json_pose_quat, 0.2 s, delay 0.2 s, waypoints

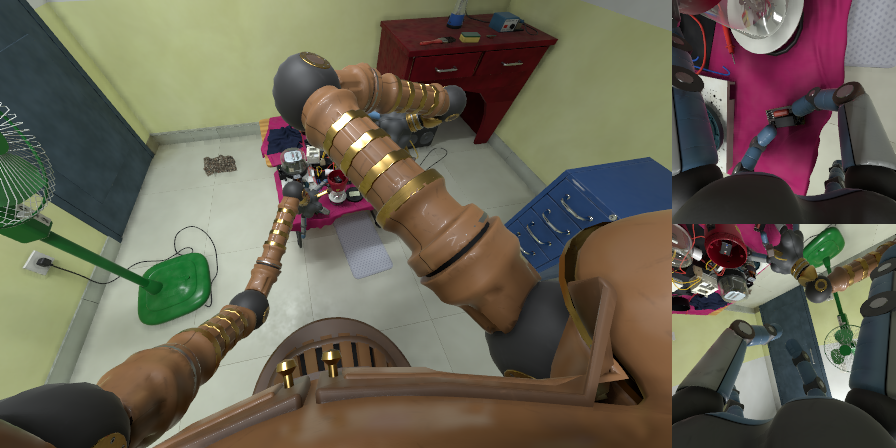R 702 -202 395, 29 75 -60, -25 66 71, 14, tips 0 -17 179, 140 0 163, 0 17 179, -143 0 160. L 779 -47 7, 37 -27 -89, -58 -81 0, 38, tips 0 28 163, 143 0 160, 0 -29 163, -144 0 159. Camera 106 -14 872, 55 -11 -83, -19 -98 0
{"right": {"position": [0.702, -0.202, 0.395], "rotation": [0.188, -0.052, 0.892, 0.408], "gripper": 0.014, "thumb": [0.000, -0.017, 0.179], "index": [0.140, 0.000, 0.163], "middle": [0.000, 0.017, 0.179], "ring": [-0.143, 0.000, 0.160]}, "left": {"position": [0.779, -0.047, 0.007], "rotation": [0.072, 0.925, -0.299, 0.223], "gripper": 0.038, "thumb": [0.000, 0.028, 0.163], "index": [0.143, 0.000, 0.160], "middle": [0.000, -0.029, 0.163], "ring": [-0.144, 0.000, 0.159]}}

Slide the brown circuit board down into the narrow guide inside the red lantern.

{"right": {"thumb": [0.000, -0.016, 0.178], "index": [0.146, 0.000, 0.157], "middle": [0.000, 0.017, 0.178], "ring": [-0.146, 0.000, 0.157]}, "left": {"rotation": [0.073, 0.923, -0.305, 0.222], "gripper": 0.025, "thumb": [0.000, 0.021, 0.163], "index": [0.146, 0.000, 0.158], "middle": [0.000, -0.021, 0.163], "ring": [-0.146, 0.000, 0.157]}}
